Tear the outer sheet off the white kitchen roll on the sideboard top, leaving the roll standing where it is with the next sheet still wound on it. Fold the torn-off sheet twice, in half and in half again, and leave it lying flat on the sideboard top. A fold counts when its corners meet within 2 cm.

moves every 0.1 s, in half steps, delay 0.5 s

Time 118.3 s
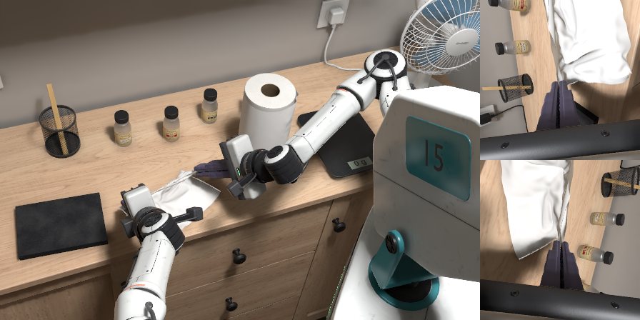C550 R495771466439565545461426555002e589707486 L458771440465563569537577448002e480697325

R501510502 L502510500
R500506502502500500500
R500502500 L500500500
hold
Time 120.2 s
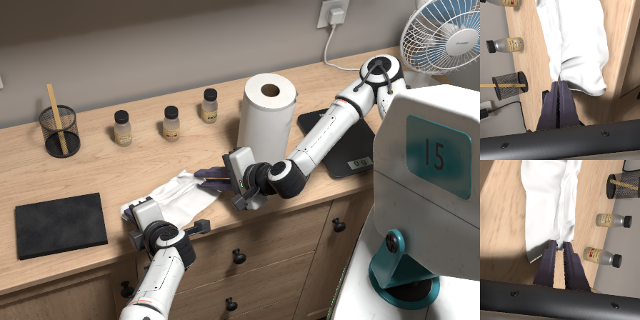C550 R495777466436561546462422550014e589710486 L459777439459559569536581453002e479705325

R504484460501478490500 L500500498503508495500
R494490449500466484500 L500500498506512493500
R488492443501458480500 L500500500508516492500
R484492440501454480500e499470498 L500500500507518489500
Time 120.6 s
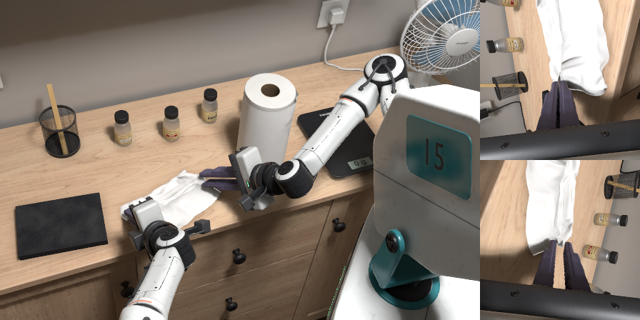C550 R499773464435561545462422550014e591710486 L459777439459559570535581453002e479705325

R480496441501456480486 L500500498507518489500
R472502448501458480500 L502500499507516489500
R465510452501460480500 L500500498506514491500e497502489
R459516459501460482500 L500498500506510493500
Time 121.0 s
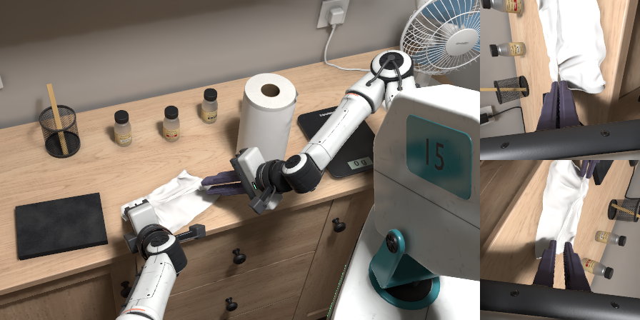C550 R500770454434567533446426540014e593707486 L459777439467558574535581453002e478706322

R456518460501460482500 L500500500503506497500
R456518460501462482500
R460516463502466486500
R470512472501474490500
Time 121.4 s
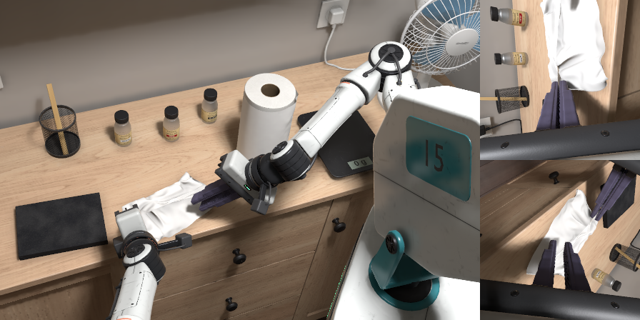C550 R493771441439578510423438515000e587700485 L460777439482556581535581453002e476705318

R482506483500484494500
hold
R498500500500498500500
hold
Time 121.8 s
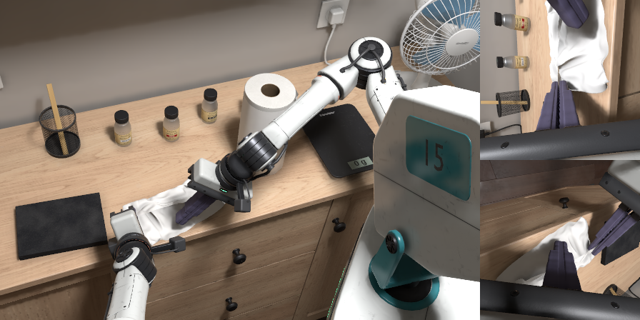C550 R484775433449586495414449492000e574697482 L459777439485555582535581453002e476705318

hold
R502506492
R504512484
R503518486e489500495
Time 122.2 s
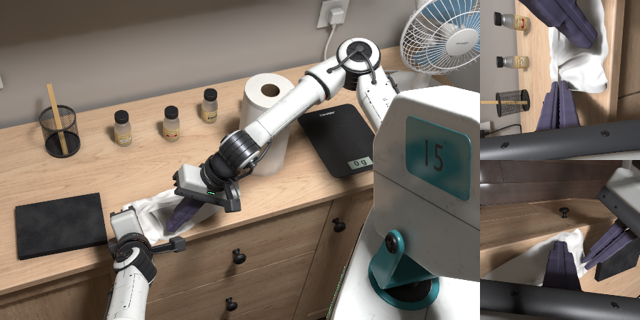C550 R481775430452587492414452485000e571697480 L460777439485555582535581453002e476705318

R501520494
R500518498
R500516500
R500510500
hold
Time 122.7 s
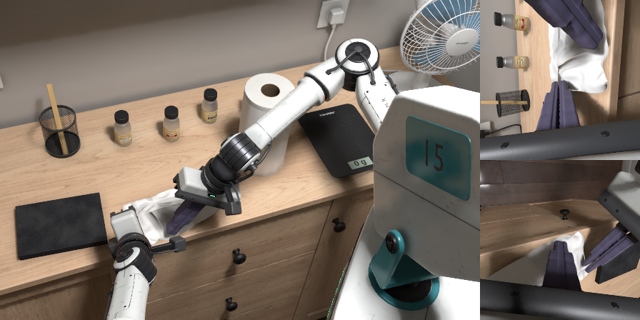C550 R482777428452587492414451485000e569697480 L460777439485555582535581453002e476705318

R499502504 L502500499
R494502509 L505500497
R490502514 L505500495502500500500
R490502516 L506500493
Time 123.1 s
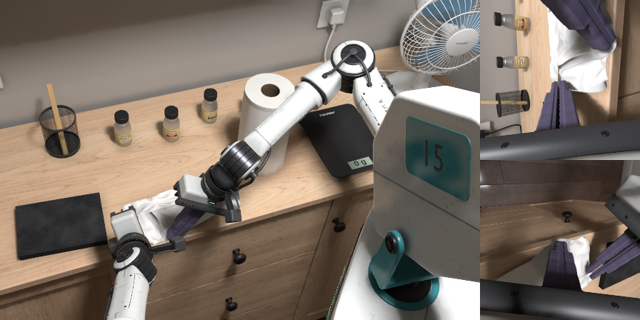C550 R482781428452587492414451485000e569698480 L460777439485555582535581453002e476705318

R490502516 L508500492
R487502517 L510500494
R487502517 L508500494502500500500
R488502515 L510500494
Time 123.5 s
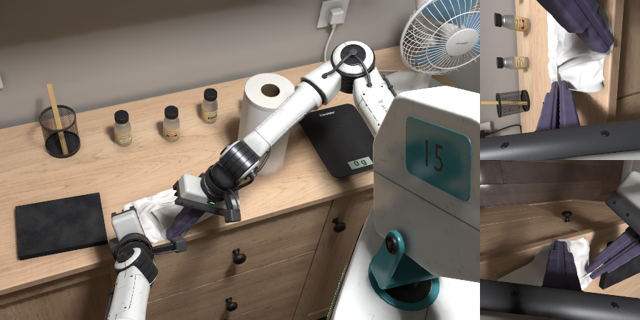C550 R481781429452587492414451485000e569698480 L460777439485555582535581453002e476705317

R490502514 L508500494
R493502513 L505500495
hold
hold
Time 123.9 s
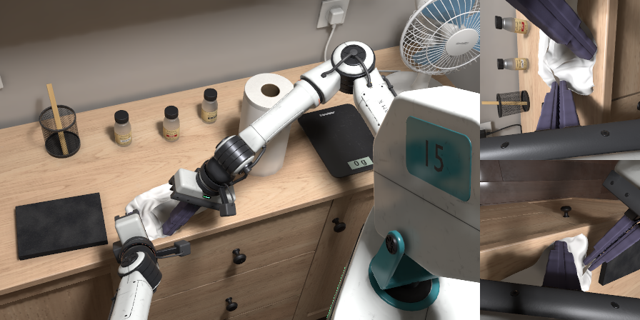C550 R479781432452587492414451485000e569699480 L462777437485554583535581453002e475707314

hold
hold
hold
hold
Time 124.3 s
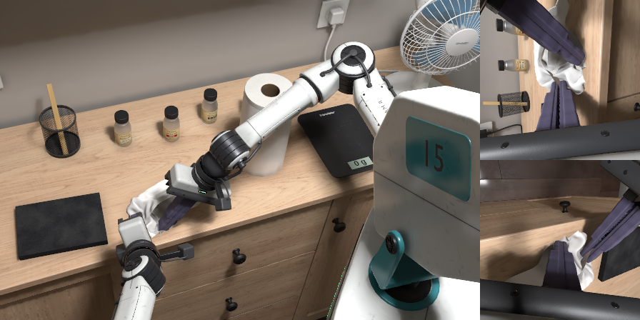C550 R477781435452587491414451485000e569699480 L464777436485553583535582454002e475710311

hold
Le499522489
Re497496497 Le500538485
Le500542484
Le502546484
R500502500 Le504552484
L500500502e505546487
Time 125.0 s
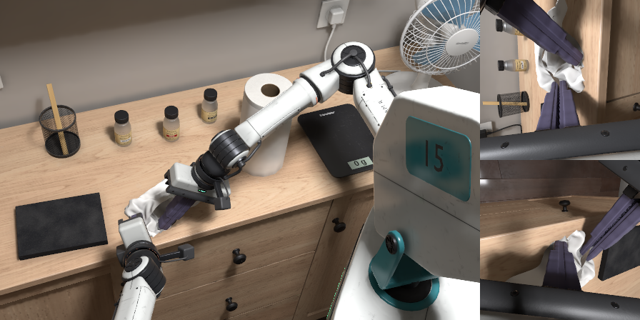C550 R477781435452587492414451485000e569699480 L464777436485553583535582454002e475710311

R500502498 L497496503500500500500e502518499
R503502495 L492488506498502500500e499486506
R506502491 L489480512497502497500
R507502489 L486474515495504497500
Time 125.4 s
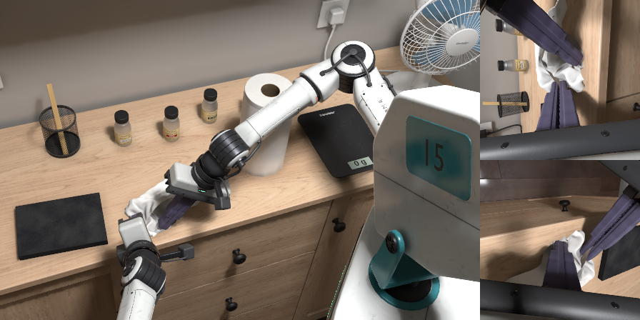C550 R477781435452587492414451485000e569698480 L464777436485554583535581454002e475721307

R507502489 L486470515493504496500
R509502488 L486470515493504494500
R509502490 L486474515493504494500
R506502493 L485474517493504496500
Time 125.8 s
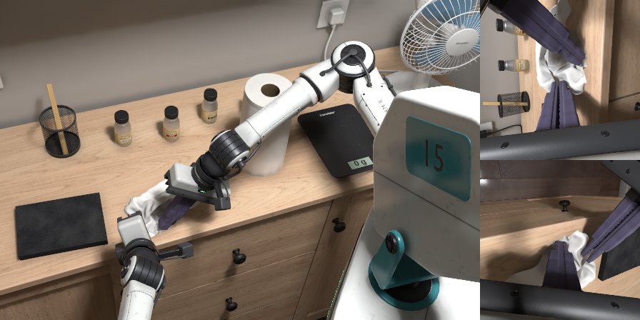C550 R477781435452587492414451485000e569698480 L463775437486555583535581452002e475720309

L487476517493502496500
R501502496 L487476517494502499500
L487478519494502499500
L487480519492502498500
